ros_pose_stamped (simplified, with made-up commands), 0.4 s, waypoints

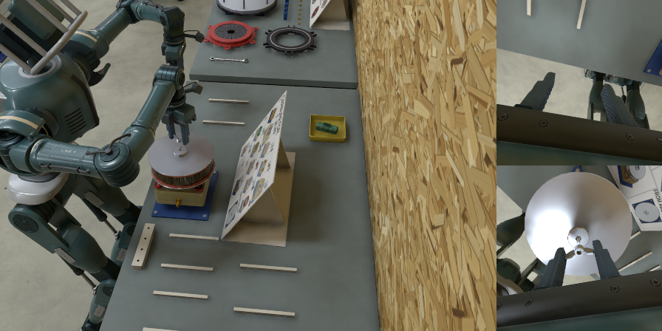R 412 -18 1062, 0 0 -100, 90 -44 0, 40. L 330 332 1052, 0 0 -100, 3 -100 0, 70. Base. Camera 769 -1126 2019, -10 72 -68, 99 12 -1
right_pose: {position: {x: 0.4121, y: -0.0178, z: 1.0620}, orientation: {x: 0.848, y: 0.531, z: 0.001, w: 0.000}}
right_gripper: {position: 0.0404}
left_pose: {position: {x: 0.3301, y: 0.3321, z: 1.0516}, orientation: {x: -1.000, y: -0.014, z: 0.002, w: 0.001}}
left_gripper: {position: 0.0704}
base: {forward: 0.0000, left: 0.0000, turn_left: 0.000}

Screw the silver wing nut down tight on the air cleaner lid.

right_pose: {position: {x: 0.4113, y: -0.0167, z: 1.0509}, orientation: {x: 0.848, y: 0.531, z: 0.000, w: 0.000}}
right_gripper: {position: 0.0304}
base: {forward: 0.0000, left: 0.0001, turn_left: 0.000}
